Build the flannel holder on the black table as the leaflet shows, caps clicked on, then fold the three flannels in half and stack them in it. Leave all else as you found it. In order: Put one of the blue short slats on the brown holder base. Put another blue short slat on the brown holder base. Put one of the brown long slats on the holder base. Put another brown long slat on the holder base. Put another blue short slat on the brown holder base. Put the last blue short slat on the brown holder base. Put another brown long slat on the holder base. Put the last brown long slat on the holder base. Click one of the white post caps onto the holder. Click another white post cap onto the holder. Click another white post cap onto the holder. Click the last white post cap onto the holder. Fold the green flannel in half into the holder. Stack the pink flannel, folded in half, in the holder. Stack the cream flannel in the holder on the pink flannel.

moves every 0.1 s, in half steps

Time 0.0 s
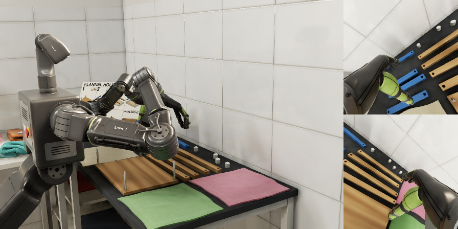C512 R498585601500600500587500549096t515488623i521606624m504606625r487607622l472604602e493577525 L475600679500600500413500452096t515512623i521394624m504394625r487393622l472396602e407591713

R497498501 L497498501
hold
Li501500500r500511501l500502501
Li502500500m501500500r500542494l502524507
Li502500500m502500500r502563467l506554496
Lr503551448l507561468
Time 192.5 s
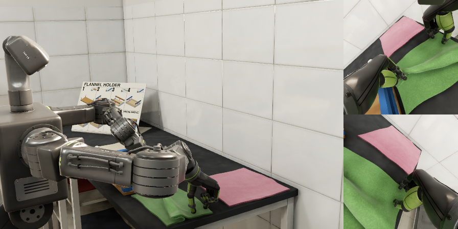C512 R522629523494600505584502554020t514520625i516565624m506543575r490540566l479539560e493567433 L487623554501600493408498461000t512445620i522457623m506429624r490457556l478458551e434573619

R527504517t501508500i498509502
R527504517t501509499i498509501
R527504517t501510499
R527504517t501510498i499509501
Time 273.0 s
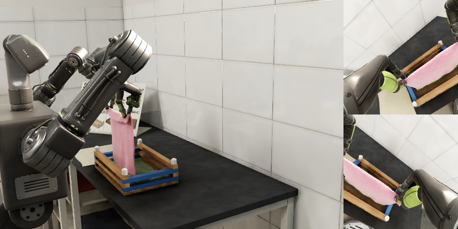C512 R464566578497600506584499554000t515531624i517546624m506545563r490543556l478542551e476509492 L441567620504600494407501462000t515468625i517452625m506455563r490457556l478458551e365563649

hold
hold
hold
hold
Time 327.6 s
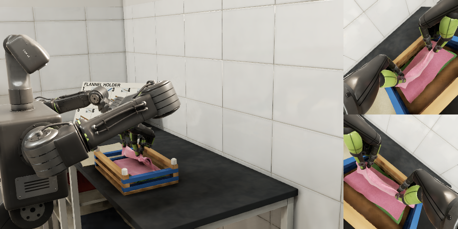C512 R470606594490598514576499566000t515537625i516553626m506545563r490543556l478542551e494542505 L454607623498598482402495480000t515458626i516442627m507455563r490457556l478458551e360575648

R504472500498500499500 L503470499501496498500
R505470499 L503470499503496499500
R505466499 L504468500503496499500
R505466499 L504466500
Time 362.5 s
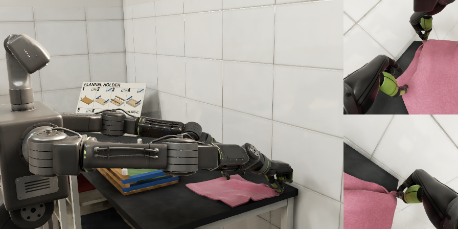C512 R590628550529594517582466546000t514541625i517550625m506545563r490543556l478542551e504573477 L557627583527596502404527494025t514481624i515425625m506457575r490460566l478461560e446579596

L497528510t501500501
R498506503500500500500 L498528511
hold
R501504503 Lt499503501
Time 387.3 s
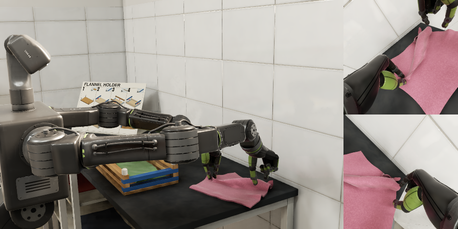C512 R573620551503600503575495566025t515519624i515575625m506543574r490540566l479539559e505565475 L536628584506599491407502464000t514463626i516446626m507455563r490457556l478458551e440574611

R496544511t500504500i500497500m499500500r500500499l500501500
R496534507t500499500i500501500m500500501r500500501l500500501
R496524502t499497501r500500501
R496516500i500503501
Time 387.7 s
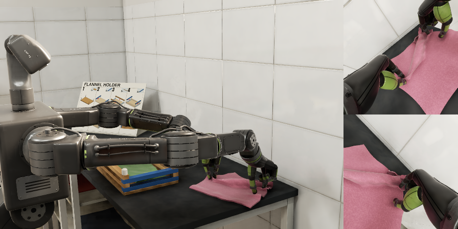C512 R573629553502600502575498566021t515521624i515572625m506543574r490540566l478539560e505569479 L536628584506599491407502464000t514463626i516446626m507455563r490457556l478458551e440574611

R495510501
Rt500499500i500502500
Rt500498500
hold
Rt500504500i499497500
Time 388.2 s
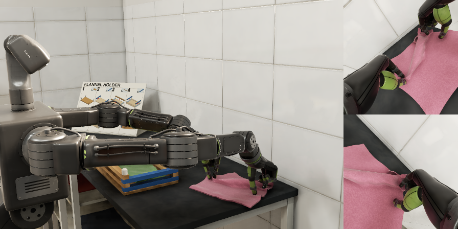C512 R573629553502600502575497566022t515521624i515573625m507543574r490540566l478539560e505569479 L536628584506599491407502464000t514463626i516446626m507455563r490457556l478458551e440574611

Ri500497501
hold
Rt501505500i501495500
Ri501494500
Ri500493500
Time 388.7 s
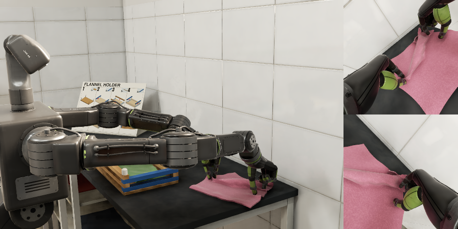C512 R573629553502600502575497566019t515522625i515570626m507543574r490540566l478539560e505569479 L536628583506599491407502464000t514463626i516446626m507455563r490457556l478458551e440574611

Rt500501500
Ri500493500
Ri501491499
Ri502491499
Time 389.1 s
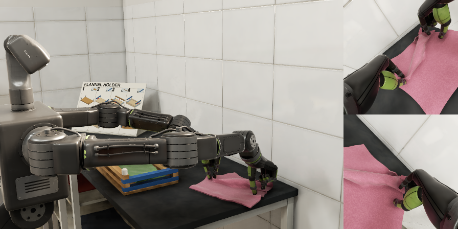C512 R573629553502600502575497566018t514521625i515566626m507543574r490540566l478539560e505569479 L536628584506599491407502464000t514463626i516446626m507455563r490457556l478458551e440574611

Rt501506499i501492498l500500499
Rt502511498i502489497m500500498r500500498l500500498 L497498501
Rt502515497i502486496m500500497r500500497l501500497
Rm500500497r500500497l501501497
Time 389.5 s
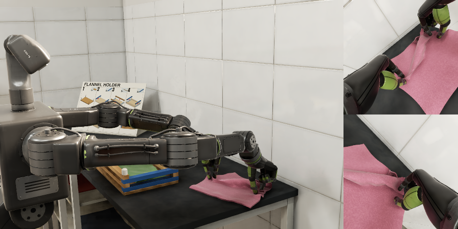C512 R573629553502600502575497566006t515529623i516557624m507543572r490540564l479539558e505569479 L536628584506599491407502464000t514463626i516446626m507455563r490457556l478458551e440574611

Rm500500497r500500497
Rt500507499m500500497r500500497l501501498
R497504498i501494498m500500497r500500497l500500498
Rt500507499i501493498m500500497r500500497l500500498
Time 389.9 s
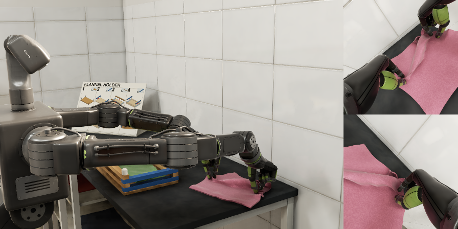C512 R572629553502600502575497566003t516531623i516555624m507543568r490540560l479540555e505569479 L536628584506599491407502464000t515463626i516446626m507455563r490457556l478458551e440574611

Rt500508498i501493498m500500497l500500498
Ri501493498m500500497r500501497l500501498
R498502499i501492498m500500497l500501498
R498500499m500500497l500501498
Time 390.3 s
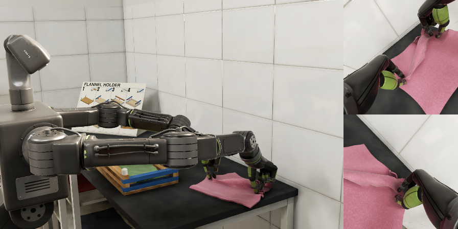C512 R573629554502600502575497566002t515532623i516554624m507544565r490541557l478541552e505569479 L536628584506599491407502464000t514463626i516446626m507455563r490457556l478458551e440574611

Rt500508498m500501498r500501499
Ri501492497l500501499
Rt500509498m500501499r499501499
Rt501509498r499501499
hold
Rr500501499
Ri502491497
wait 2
R498502499i501492497
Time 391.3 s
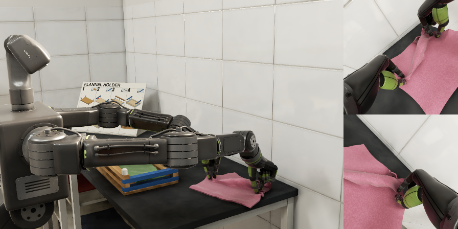C512 R573629553502600502575497566001t516533624i517554625m507545563r490543556l478542551e505569479 L536628584506599491407502464000t515463626i516446626m507455563r490457556l478458551e440574611

R502504501t500502499i500500499m500500502r500499502l500499501
R504504505t499490501i498515501m500499504r500499504l501498505
R506504506t499483501i498525501m499499509r500498508l501497506
R506504509t499483500i498526501m499499505r500499505l501498506
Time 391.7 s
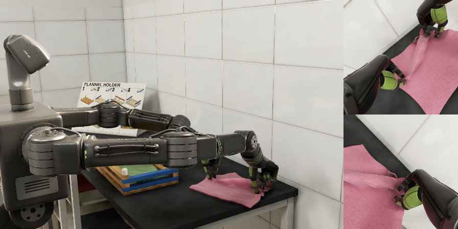C512 R574629554502600502575497566012t516527624i516564625m507544567r490541560l479540555e504570482 L536628584506599491407502464000t514463626i516446626m507455563r490457556l478458551e440574611

R505504508t499483500i499521500
R501502503t499485500i499514499m500500504r500500502
R497498498t500486500i500510499r500500502l500500502
R495484497501504498500t500488500r500500502
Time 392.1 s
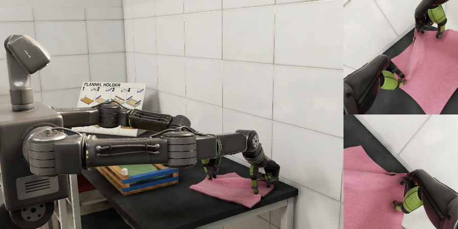C512 R575629556501600502575498566035t515513624i515584625m506543573r490541564l479539559e504571484 L536628584506599491407502464000t514463626i516446626m507455563r490457556l478458551e440574611

R497468498503508495500i500503500r500500502
R497472501t500507500i500495501
Rt501521499i501483500m500500498r500500499l501501498
R496496500t500506501i500494501m500500501r500500501l501500500
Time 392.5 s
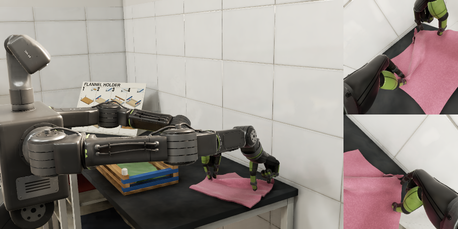C512 R575625555504600503577495563032t515515624i515580625m506544574r490541566l479539559e504568482 L536628584506599491407502464000t515463626i516446626m507455563r490457556l478458551e440574611

Rt500507500i500492500m500500499r500500499l500500499
Rt500494500i500504500m500500501r500500501l500500501
Rt500496500
Ri500504500
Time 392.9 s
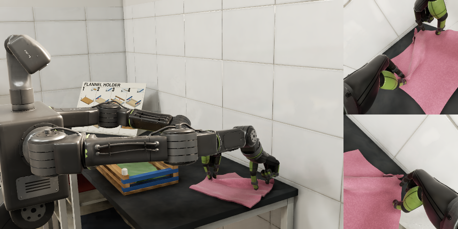C512 R575625555504600503577495563029t515516624i515578625m506544574r490540566l479539559e504568481 L536628584506599491407502464000t514463626i516446626m507455563r490457556l478458551e440574611

hold
R497494501
hold
hold
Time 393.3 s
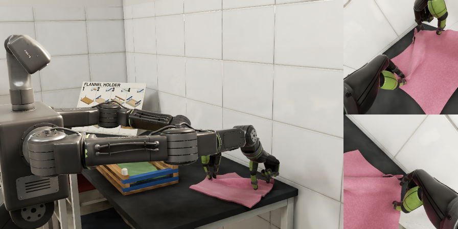C512 R575625555504600503577495563032t515515624i515579625m506544574r490541566l479539560e504568481 L536628584506599491407502464000t514463626i516446626m507455563r490457556l478458551e440574611

hold
R486504492499496502500t500504500i500497500
R477512484498494503500t501513499i501489499m500500498r500500498l500500498
R483516485498496503500t500505500i500496500m501500500r500499500l500500499
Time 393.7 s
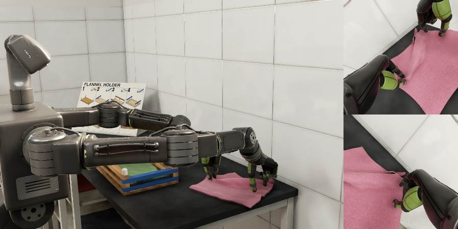C512 R573627553502600502576497565021t515522624i516573625m506544573r490541565l479539559e505568479 L536628584506599491407502464000t514463626i516446626m507455563r490457556l478458551e440574611

R490514494t501514498i501488498m500500498r500500498l500500498
R494512499t499495501i499503501m500500501r500500501l500500501
R496510500
R497506501
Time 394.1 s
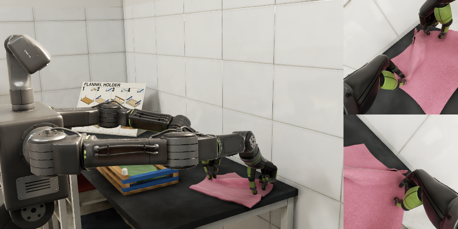C512 R572629553502600502576497566018t515525624i515573626m506544574r490540566l478539559e505569478 L536628584506599491407502464000t514463626i516446626m507455563r490457556l478458551e440574611

Rt499492500i499504500
Rt500491501
Rt500490501
Rt500500501i500496500
Rt500502501i500495500
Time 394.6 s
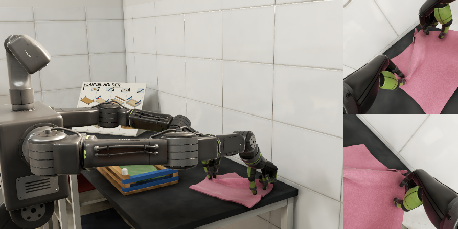C512 R572629553501600502576497565020t515524624i515575625m506544574r490540566l478539559e505569478 L536628584506599491407502464000t514463626i516446626m507455563r490457556l478458551e440574611

Ri500495500
R497504498t500504500i500494500
Rt500504500i500494500
Rt499505500i500494500
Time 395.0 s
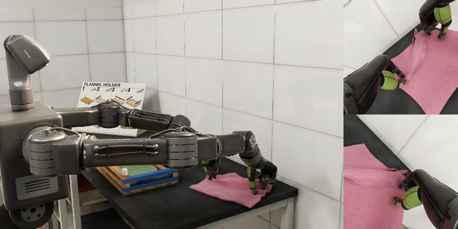C512 R572629553501600502576498565015t516526625i515569626m506544574r490540566l478539559e505569478 L536628584506599491407502464000t515463626i516446626m507455563r490457556l478458551e440574611

Ri500493500
Rt500506500i501493500
Rt500501499i501492499
Ri501492499
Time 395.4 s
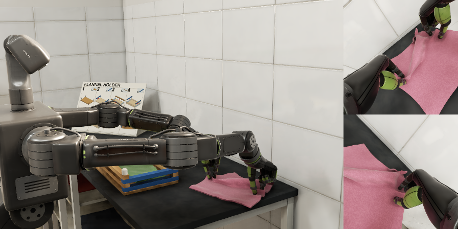C512 R572629553501600502576498565011t516527625i515562626m506544574r490540566l478539559e505569478 L536628584506599491407502464000t515463626i516446626m507455563r490457556l478458551e440574611

Ri501493500
hold
Ri501493500
R496502500t499501500i501492499
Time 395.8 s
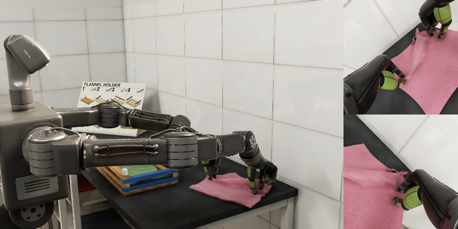C512 R572629553501600502576497565010t516526624i516557627m506544574r490540566l478539559e505569478 L536628583506599491407502464000t515463626i516446626m507455563r490457556l478458551e440574611

Ri501491498
Rt500502500i501495499
Rt500507499i501494498r500500499
Rt501512498i502491497m500500497r500500497l501500497
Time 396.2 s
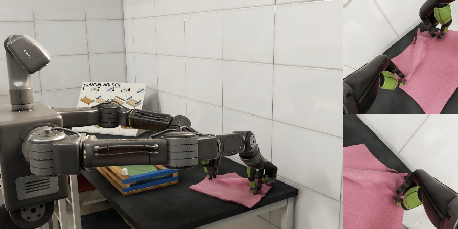C512 R572629553501600502576498565005t515526625i517549625m506544574r490540566l478539559e505569478 L536628584506599491407502464000t515463626i516446626m507455563r490457556l478458551e440574611

Rt501515496i502488495
Rt501515497m500500497r500500497
R497500501m500500497r500500497l501500498
Rm500500497l501500498
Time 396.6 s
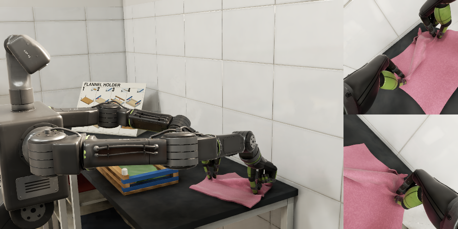C512 R572629553501600502576498565000t515530624i517547624m506544570r490540562l479539556e505569478 L536628584506599491407502464000t515463626i516446626m507455563r490457556l478458551e440574611

Rm500500497r500500497l500500498
Rm500500497l500500498
R498498499m500500497r500501497l500500498 L497496501
R498492499m500500497l500501498 L497494501
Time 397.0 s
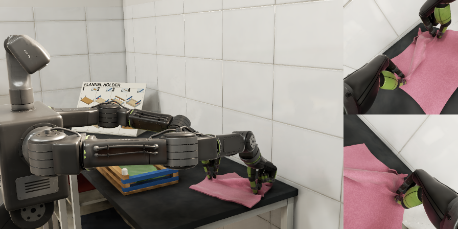C512 R572629552501600502576498566000t515531624i517548625m506544566r490540559l479539554e505569478 L536628584506599491407502464000t515463626i516446626m507455563r490457556l478458551e440574611

R498488499i502488495m500500497r500501498
R497484498m500501498l500501499 L496492502
R495480497r499501499l500501499 L496488502
R491478495498504499500t501513497m500501499 L495480501e503488499
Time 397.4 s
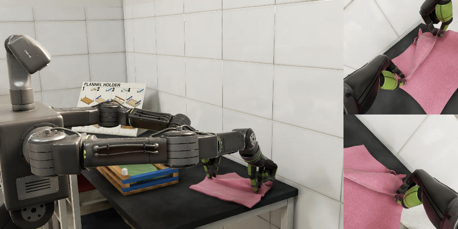C512 R572627552501600502576498566000t515531624i517548625m506545563r490541557l478541552e505568477 L536627584506599491407502464000t514463626i516446626m507455563r490457556l478458551e439574611

R491476492498506499500r500501499l500501499 L496478500e500484500
R492474493500506500500r500501499 L495478501
R492476493500506500500t501513496 L495480501
R490476494500506500500 L497476501
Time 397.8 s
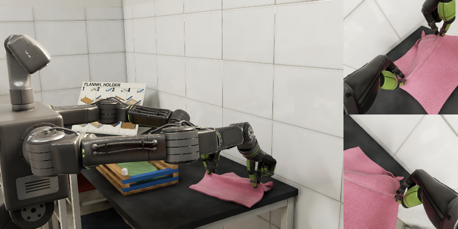C512 R571622550502600502578498562000t515532625i517548625m506545563r490542556l478542551e505564474 L536622584506599491407502464000t514463626i516446626m507455563r490457556l478458551e439571612

R491482495500504500500r500501500 L497482501
hold
hold
hold
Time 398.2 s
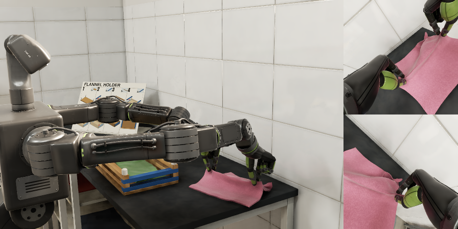C512 R570620550502600502580498561000t515532625i517548625m506545563r490543556l478542551e505563473 L536620584506599491407502464000t515463626i516446626m507455563r490457556l478458551e439570612

R497496501
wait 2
R494490499500502500500 L497490501
R489478496 L498478503502500501500
R484466495502502501500 L498466503
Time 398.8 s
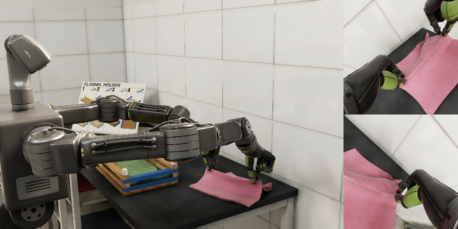C512 R569618549501600502580498560000t515532625i517548625m506545563r490543556l478542551e504562472 L536619584506599491407502464000t515463626i516446626m507455563r490457556l478458551e439569612

R484460495e496474488 L497460501
R483456494502502501500e497476489 L495456501
R480454495502504501500e497478489 L492454505502498501500
R478450498501504503500 L490448505
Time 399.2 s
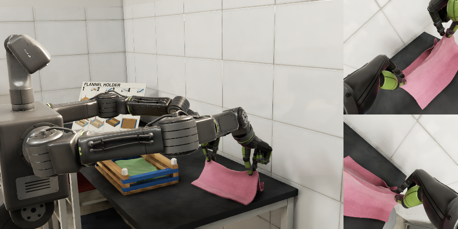C512 R566610548501600503581498558000t515532625i517548625m506545563r490543556l478542551e504557468 L535610585505600492407502463000t514463626i516446626m507455563r490457556l478458551e439564612

R475442499501502503500 L486444508
R468440506502502501500 L480442514
R461440511502502501500 L474442519502500501500e485468517
R455448520501502503500 L470448526e479468523
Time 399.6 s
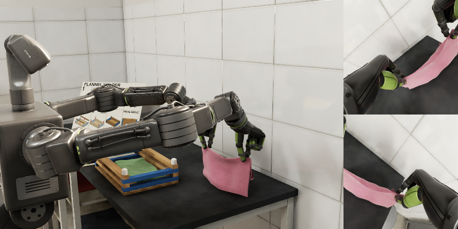C512 R560597549500600504582498557000t515532625i517548625m506545563r490543556l478542551e502550466 L532598587505600493407502463000t514463626i516446626m507455563r490457556l478458551e437558615

R454460526501502503500 L467460536502498501500
R447474538502502501500 L460474546
R441478548502502501500 L454476557
R439482554501502503500 L450482563
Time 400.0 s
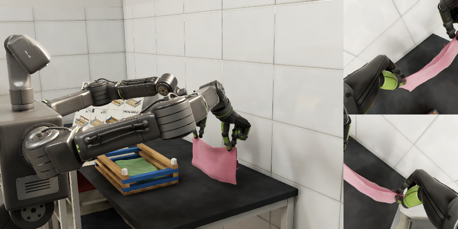C512 R549591556498600506583498555000t515532625i517548625m506545563r490543556l478542551e501546468 L524591596505600494407502462000t514463626i516446626m507455563r490457556l478458551e429555623

R440488557501502503500 L451488566501500503500
R443494556502502501500 L453494563e451498543
R446496559 L449496561
R449498558 L450498559
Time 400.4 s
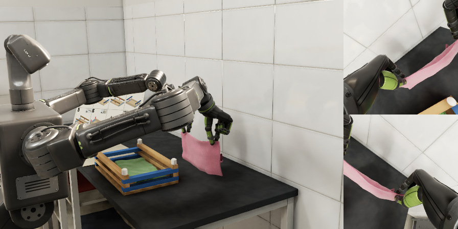C512 R537590569497600507584499554000t515532625i517548625m506545563r490543556l478542551e501543476 L513590610504600494407501462000t514463626i516446626m507455563r490457556l478458551e418555633

R449500558 L450500559
R452500557 L452500557500500500500
R452500557e489488557 L454500557
R455500555 L457500556
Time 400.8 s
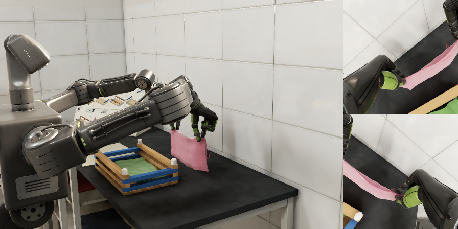C512 R526590581497600506584499554000t515532625i517548625m506545563r490543556l478542551e499541487 L503591623504600494408502462000t514463626i516446626m507455563r490457556l478458551e406557641

R459500552 L459500552
R462500547 L461502549
R463502546 L463502546e460502516
R467502543 L466502540
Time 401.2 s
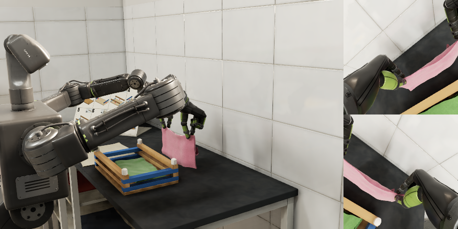C512 R518591593497600506584499554000t515532625i517548625m506545563r490543556l478542551e496540498 L494592634504600494408501462000t514463626i516446626m507455563r490457556l478458551e396559645

R468502537 L471500536
R473502533 L475502534
R477502530 L477502530
R479502527 L479502527
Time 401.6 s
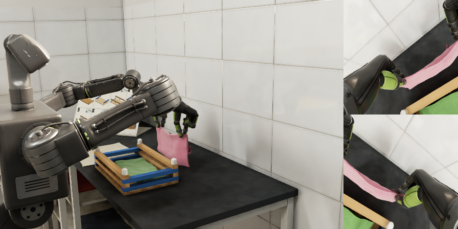C512 R511592601497600506584499554000t515532625i517548625m506545563r490543556l478542551e493540506 L488592642504600494408501462000t514463626i516446626m507455563r490457556l478458551e389560647

R479502523 L481502524
R487500513 L486500515
R495498504 L493498503
hold
